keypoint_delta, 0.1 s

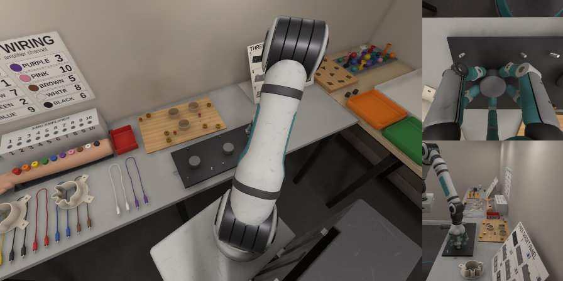R 228 776 601, 1 100 0, -88 1 48, 51, tips 0 -33 146, 31 -10 145, 20 27 146, -19 27 146, -31 -10 146. Base. Head -37 54. Camera 816, 0 81 59, 100 0 0

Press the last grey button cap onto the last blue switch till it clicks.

R500500500508499495492500504t500496501i504498501m502503501r497504501l496498501 B500500500 E501499
